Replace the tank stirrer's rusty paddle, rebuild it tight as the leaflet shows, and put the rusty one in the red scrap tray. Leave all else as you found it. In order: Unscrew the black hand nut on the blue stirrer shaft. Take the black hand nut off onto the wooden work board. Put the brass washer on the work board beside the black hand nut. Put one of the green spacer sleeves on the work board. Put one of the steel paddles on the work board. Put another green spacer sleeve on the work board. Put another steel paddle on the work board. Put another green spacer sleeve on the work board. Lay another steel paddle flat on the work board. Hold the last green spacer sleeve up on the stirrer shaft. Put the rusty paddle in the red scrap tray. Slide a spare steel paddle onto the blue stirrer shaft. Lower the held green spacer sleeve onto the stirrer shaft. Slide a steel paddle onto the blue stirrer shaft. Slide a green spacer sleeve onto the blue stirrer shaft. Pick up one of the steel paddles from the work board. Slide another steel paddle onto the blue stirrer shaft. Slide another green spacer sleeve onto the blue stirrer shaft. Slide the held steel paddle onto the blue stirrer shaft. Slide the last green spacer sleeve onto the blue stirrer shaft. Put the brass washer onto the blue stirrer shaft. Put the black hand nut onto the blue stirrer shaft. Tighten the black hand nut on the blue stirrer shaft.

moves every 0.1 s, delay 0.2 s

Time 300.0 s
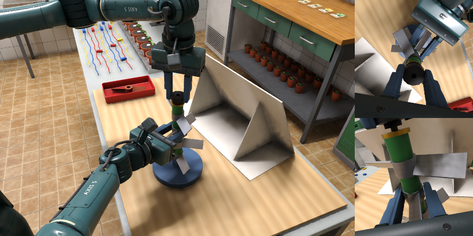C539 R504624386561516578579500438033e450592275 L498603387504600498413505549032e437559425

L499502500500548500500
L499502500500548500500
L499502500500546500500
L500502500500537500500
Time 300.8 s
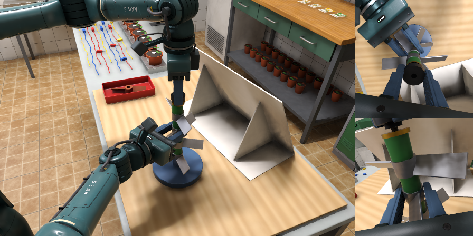C539 R504624386561516578579500438033e450592275 L500603387500600495501505600032e437559425

hold
L500502499500500500514
hold
hold
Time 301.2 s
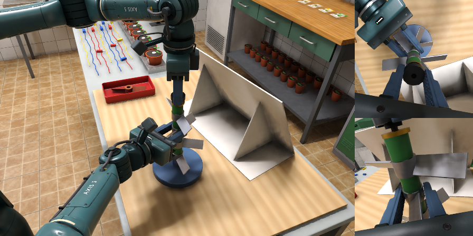C539 R504624386561516578579500438033e450592275 L500603387500600495502505600033e437559425

hold
L500499501500498500500
L500499501500495500500
L500499501500490500500
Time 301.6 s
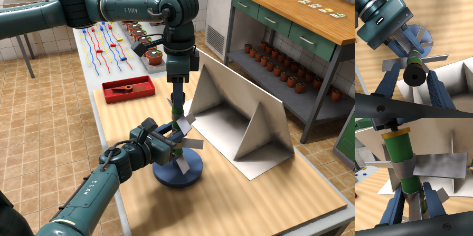C539 R504624386561516578579500438033e450592275 L500603386500600495501505600046e437559425

L500500500500486500500
L500500500500482500500
L500500500500478500500e499496501
L500500500500472500500
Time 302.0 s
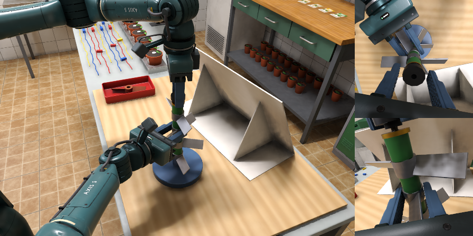C539 R504624386561516578579500438033e450592275 L500603387501600496483505598046e437559425

L500499500500465500500
L500500499500458500500
L500500500500451500500
L500501500500447500500
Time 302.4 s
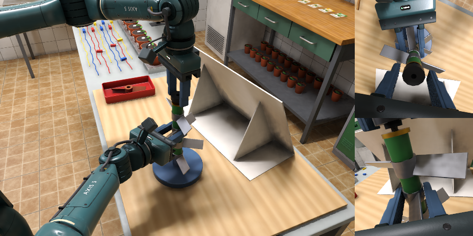C539 R504624386561516578579500438033e450591275 L499603387503600497438505578046e437558425

L499501501500445500500
L500500500500445500500
L500500500500444500500
L500500500500444500500
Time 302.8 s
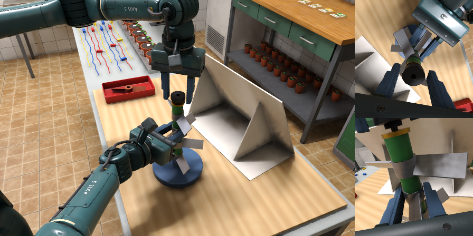C539 R504624386561516578579500438033e450591275 L497603387504600500401504512046e437559425

L500500500500445500500
L500499500500444500500
L500500500500444500500
L499500501501445500500
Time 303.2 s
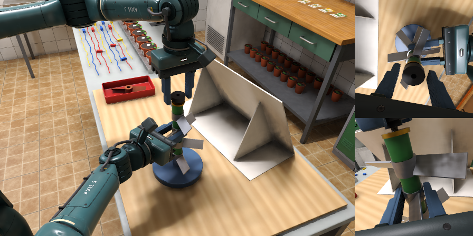C539 R504624386561516578579500438033e450591275 L497603385503600503423504436046e437559425

L500500501501445500500
L500500500500444500500
L500501500500445500500
L500501500500445500500
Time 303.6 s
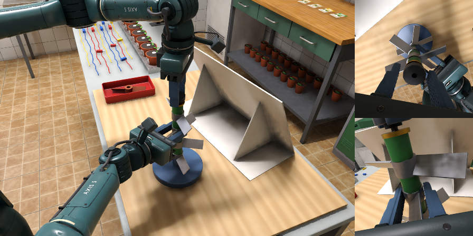C539 R504624386561516578579500438033e450591275 L497603384500600505492505400046e437559425

L500500500500444500500
L500499499500445500500
L500500500500445500500
L500500500500444500500
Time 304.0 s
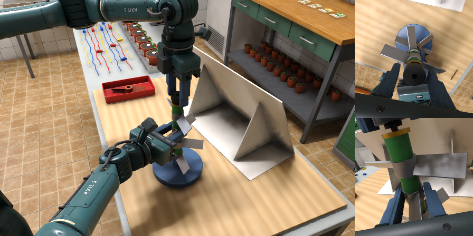C539 R504624386561516578579500438033e450591275 L498603383496600503566505425046e437560425

L500500500500444500500
L500500500500444500500
L500500500500445500500
L500500500500452500496
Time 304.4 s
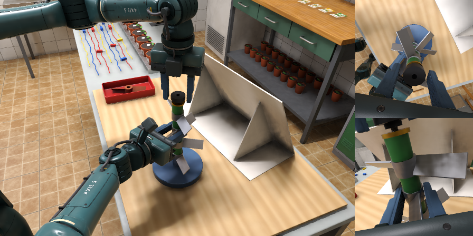C539 R504624386561516578579500438033e450591275 L500603383495600500600505495046e437560425

L500500500500466500500
L500500500500480500500
hold
hold
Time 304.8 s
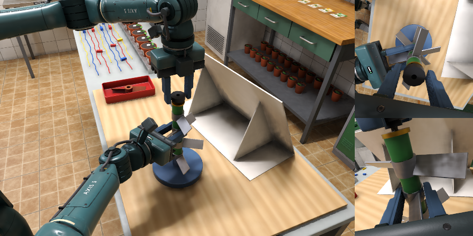C539 R504624386561516578579500438033e450591275 L501603384496600497589504546042e437561425

hold
L500500500500500500503
hold
L500500500500500500460
L500500500500500500460
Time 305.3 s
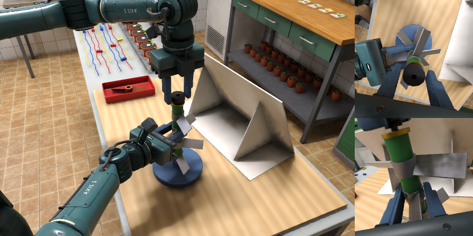C539 R504624386561516578579500438033e450591275 L501603384496600497588504548045e437561425

L500500500500500500460
L500500500500500500464
hold
hold
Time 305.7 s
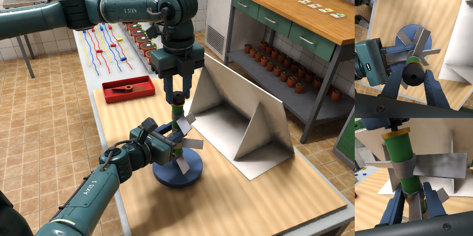C539 R504624386561516578579500438033e450591275 L501603385496600497588504548035e437561425

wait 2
L500500500500504500500
L500500500500508500500
L500500500500513500500
L499500500500516500500
L499501500500521500500
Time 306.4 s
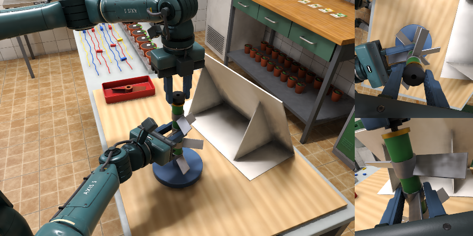C539 R504624386561516578579500438033e450591275 L501603384496600498592504538035e437561425

L499501500500526501500
L499501499500533500500
L499501499500539500500
L499501499500546501500
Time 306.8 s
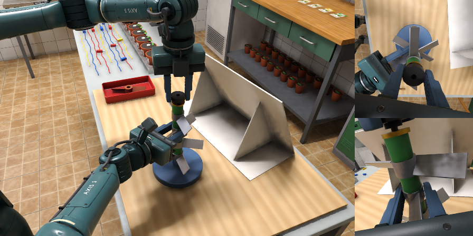C539 R504624386561516578579500438033e450591275 L501603384496600499600504502035e437561425

L499501499500552500500
L499501499500555500500
L499501499500555500500
L499501499500556500500
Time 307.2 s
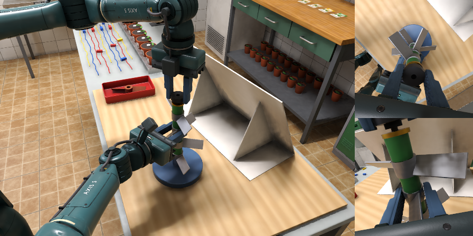C539 R504624386561516578579500438033e450591275 L499603383496600503577504436035e437560425

L499501499500556500500
L499501500500555500500
L499501500500556500500
L498501500500556500500
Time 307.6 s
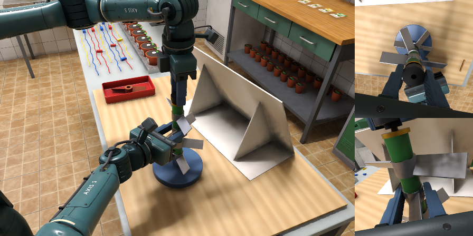C539 R504624386561516578579500438033e450591275 L498603383499600504508504400035e437560425

L498501500501555500500
L499501500501555500500
L499500500500555500500
L499500500500556500500
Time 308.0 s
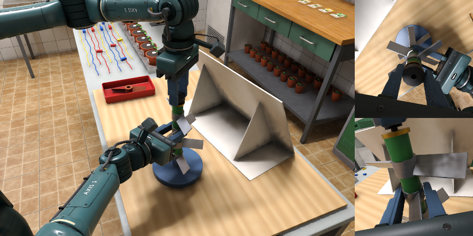C539 R504624386561516578579500438033e450591275 L497603385503600503434505425035e437560425

L499500501501556500500
L499501501501555500500
L499501501500555500500
L499501501500555500500
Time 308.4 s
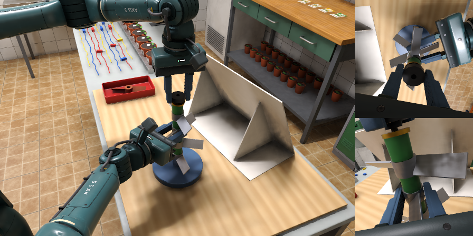C539 R504624386561516578579500438033e450591275 L497603386505600500400505495035e437560425

L500501501500556500500
L500501501500556500500
L500501501500555500500
L500501501500555500500
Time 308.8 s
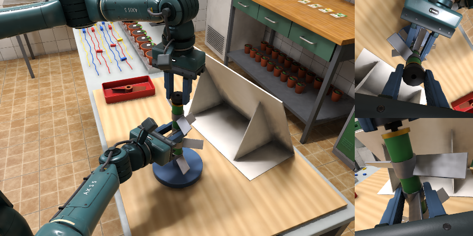C539 R504624386561516578579500438033e450592275 L499603387503600497434505575035e437559425

L500501501500553500500
L500501501500541500500
L500501501500527500500
L500501501500514500500
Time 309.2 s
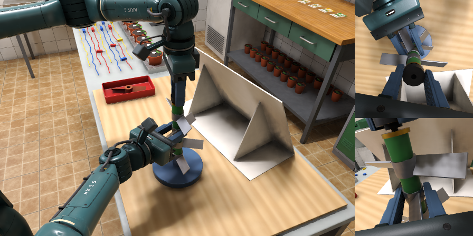C539 R504624386561516578579500438033e450592275 L500603387501600496490505599035e437559425

hold
hold
L500501501500500500514
L500501501500500500511
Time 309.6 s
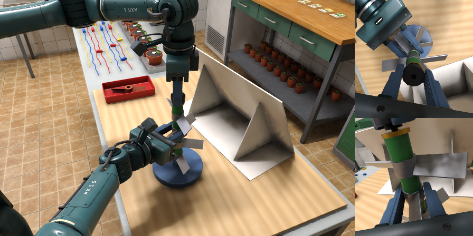C539 R504624386561516578579500438033e450591275 L500603387500600495503505600035e437559425

hold
hold
L500500499500499500500
L500499499500496500500
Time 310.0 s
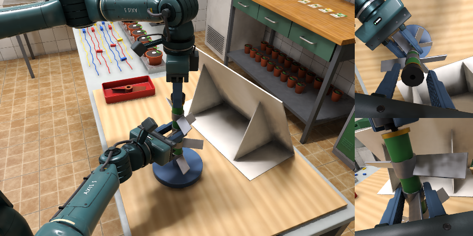C539 R504624386561516578579500438033e450591275 L500604387500600496503504600046e437559425

L500499500500492500500
L500499500500488500500
L499500500500485500500
L499500499500480500500
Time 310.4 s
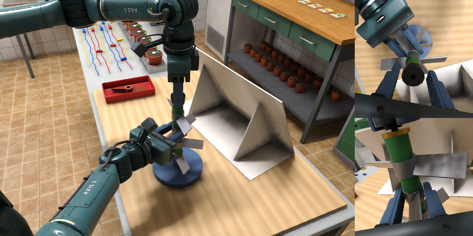C539 R504624386561516578579500438033e450591275 L500603387500600496492504600046e437559425

L500500500500475500500
L500500500500468500500
L500500500500462500500
L500500499500454499500
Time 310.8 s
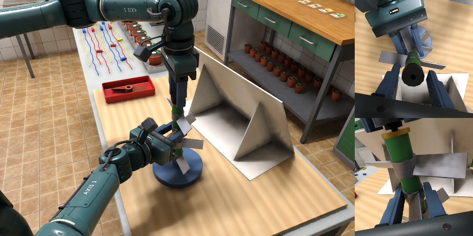C539 R504624386561516578579500438033e450591275 L499603387502600496458504591046e437559425

L500500500500448499500
L499500500500445500500e499498501
L499500500500444500500
L500499500500445500500
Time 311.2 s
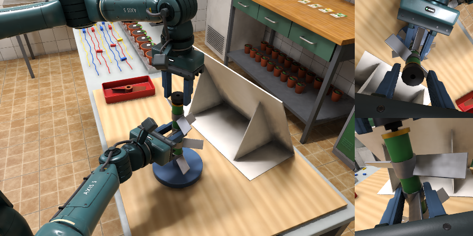C539 R504624386561516578579500438033e450592275 L497603387505600499409505540046e436559425

L501500501500444500500
L500501501500444500500
L500500500500445500500
L500500500500444500500
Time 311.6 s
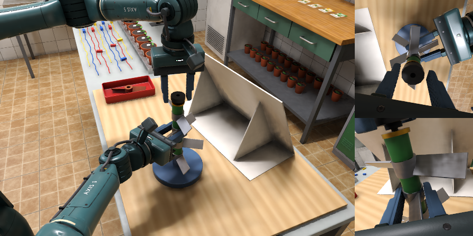C539 R504624386561516578579500438033e450592275 L496603386504600503407505463046e437559425

L500500500500444500500
L500500500500445500500
L501499500500444500500
L501500500500444500500
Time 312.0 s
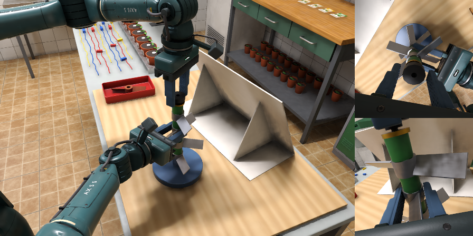C539 R504624386561516578579500438033e450592275 L496603384501600505472505404046e437560425

L500500500500444500500
L500501500500445500500
L500500500500445500500
L500501500500444500500
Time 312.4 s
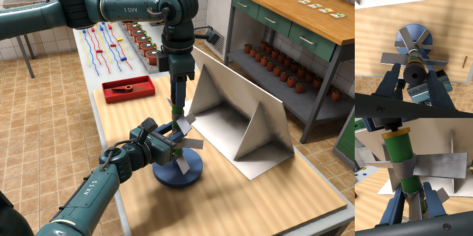C539 R504624386561516578579500438033e450592275 L498603383497600504541505409046e437560425

L500501500501444500500
L501500500501445500500
L501500499500445500500
L500500499500444500500
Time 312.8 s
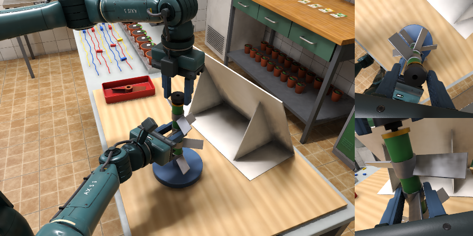C539 R504624386561516578579500438033e450592275 L500603383495600501597505476046e437561425

L500500500500447500496
L500500500500459500500
L499501500500473500500
L499501500500487500500
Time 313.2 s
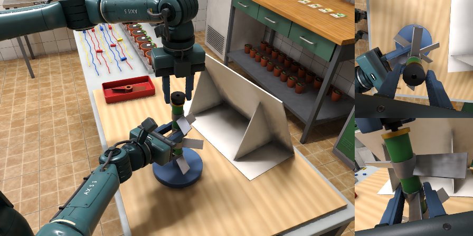C539 R504624386561516578579500438033e450592275 L501603384496600498593505537042e437561425

hold
hold
L500500500500500500503
hold
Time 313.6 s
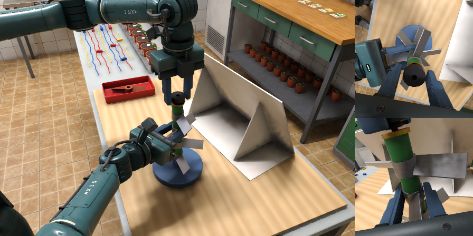C539 R504624386561516578579500438033e450592275 L501604384496600498588505547042e437561425

L500500500500500500460
L500500500500500500460
L500500500500500500460
L499500500500500500465
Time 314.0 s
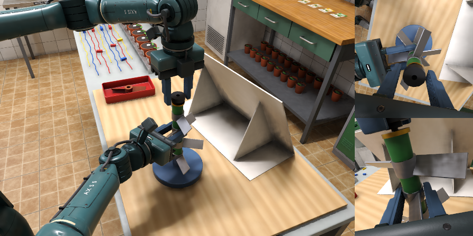C539 R504624386561516578579500438033e450592275 L501604385496600498588505548035e437561425

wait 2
L500500499500504500500
L500500499500508500500
L500500499500513500500
L500500499500516500500
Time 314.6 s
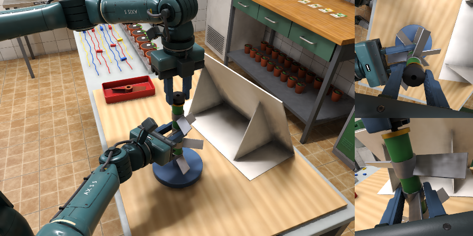C539 R504624386561516578579500438033e450592275 L501604384496600498589504545034e437561425

L500500499500521500500
L500500499500526500500
L499500499500533500500
L499500499500540500500
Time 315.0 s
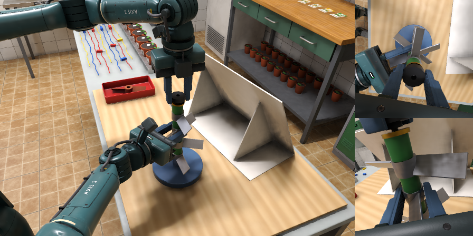C539 R504624386561516578579500438033e450592275 L501604384496600499598504520034e437561425

L499500499500547500500
L499500499500552500500
L498500499500555500500
L498500499500556500500
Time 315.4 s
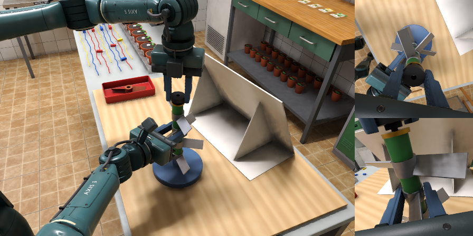C539 R504624386561516578579500438033e450592275 L500604383496600501592504462034e437561425

L498499499500556500500
L498499500500556500500
L498499500500557500500
L498499500500556500500
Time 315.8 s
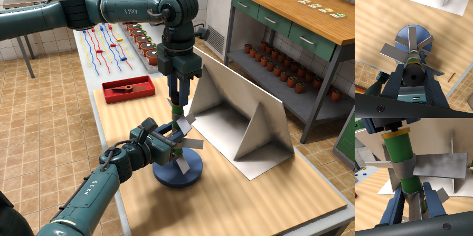C539 R504624386561516578579500438033e450592275 L498604383498600504537505407034e437561425

L498499500500555501500
L498499500500555501500
L498499501500556500500
L499499501500556500500
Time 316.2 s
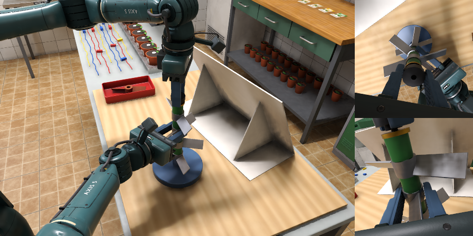C539 R504624386561516578579500438033e450592275 L497604384502600504459505409034e437560425

L499499501501556500500
L499499501501556500500
L499499501501556500500
L499499501501556500500
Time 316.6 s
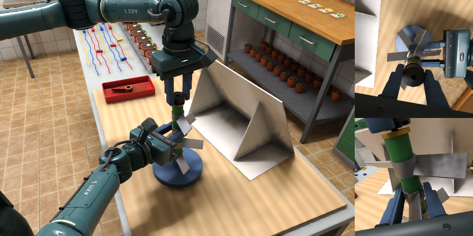C539 R504624386561516578579500438033e450592275 L497604386504600502406505466034e437560425

L499500501500555500500
L499500501500555500500
L499500502500555500500
L500500502500556500500
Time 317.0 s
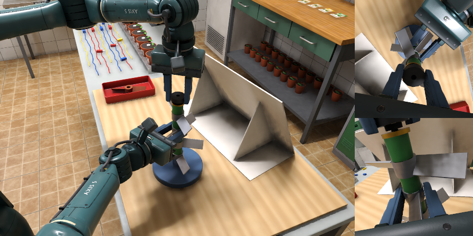C539 R504624386561516578579500438033e450592275 L498604387504600498410505543034e437560425

L500500501500555500500
L500500501500553500500
L500500501500541500500
L500500501500527500500
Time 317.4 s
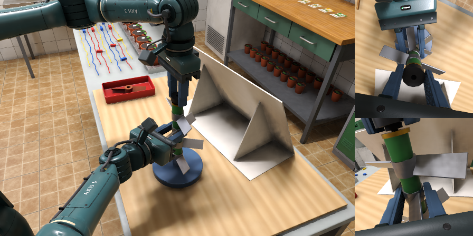C539 R504624386561516578579500438033e450592275 L500604387502600496469505595034e437560425

L501500501500514500500
hold
hold
L501500500500499500514
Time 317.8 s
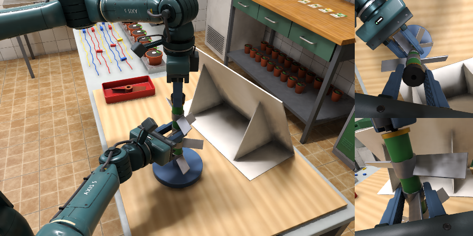C539 R504624386561516578579500438033e450592275 L500604387500600495503505600034e437560425

L501500500500499500512
L500500500
hold
hold
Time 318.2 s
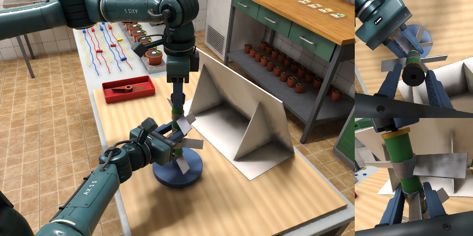C539 R504624386561516578579500438033e450592275 L501604387500600495503505600046e437560425

L500500500500496500500
L500500500500492500500
L500500500500488500500
L500500500500485500500
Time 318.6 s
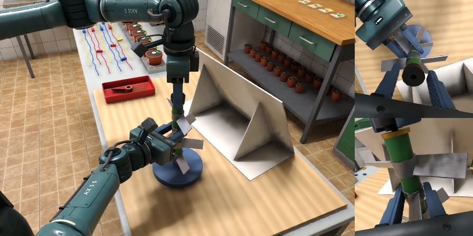C539 R504624386561516578579500438033e450592275 L500604387500600495499505600046e437560425

L499500500500480500500
L499500500500475500500
L500500500500468500500
L500500500500462500500
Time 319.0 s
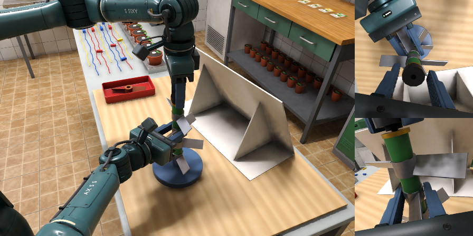C539 R504624386561516578579500438033e450592275 L500604387501600496474505596046e437560425

L500500500500455500500
L500501500500448500500
L500501501500445500500
L500501501500445500500
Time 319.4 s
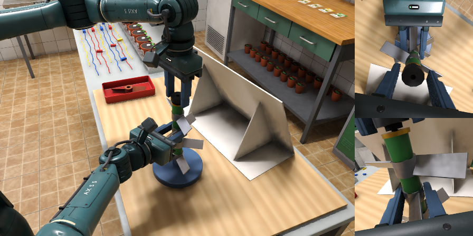C539 R504624386561516578579500438033e450592275 L498604387503600497425505566046e437560425

L500500500500444500500
L501500500500444500500
L501499500501445500500
L501500500500445500500
